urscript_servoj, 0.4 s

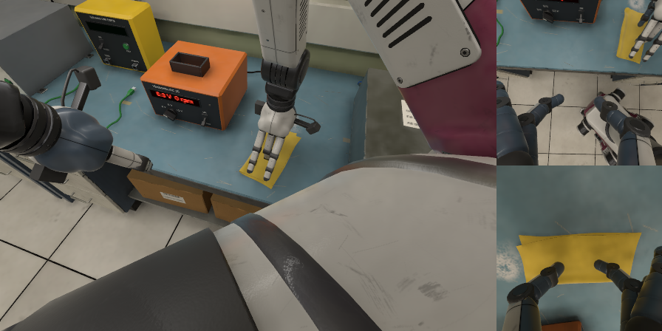R joints 134 -14 -15 119 -123 24 -1, 444 -272 36, 0 -1 -100, -59 80 -1, 44, tips 0 -32 145, 23 102 129, 0 30 147, -23 99 132. L joints 111 39 81 133 82 65 -39, 427 46 192, 30 -32 -90, -72 -69 1, 45, tips 0 32 145, 23 -103 129, 0 -31 147, -23 -100 131. Torso joints 233. Camera 125 -33 505, 52 -26 -82, -45 -89 0
servoj([2.3349, -0.2471, -0.2635, 2.0730, -2.1396, 0.4172, -0.0140]) # right
rq_move(166) # right
set_thumb([0.000, -0.032, 0.145]) # right
set_index([0.023, 0.102, 0.129]) # right
set_middle([0.000, 0.030, 0.147]) # right
set_ring([-0.023, 0.099, 0.132]) # right
servoj([1.9337, 0.6877, 1.4134, 2.3167, 1.4317, 1.1324, -0.6827]) # left
rq_move(165) # left
set_thumb([0.000, 0.032, 0.145]) # left
set_index([0.023, -0.103, 0.129]) # left
set_middle([0.000, -0.031, 0.147]) # left
set_ring([-0.023, -0.100, 0.131]) # left
set_torso([0.233])

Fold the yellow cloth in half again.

servoj([2.3166, -0.2363, -0.2563, 2.0664, -2.1294, 0.3995, -0.0253]) # right
rq_move(165) # right
set_middle([0.000, 0.031, 0.147]) # right
set_ring([-0.023, 0.103, 0.128]) # right
rq_move(164) # left
set_index([0.023, -0.102, 0.130]) # left
set_ring([-0.023, -0.103, 0.128]) # left
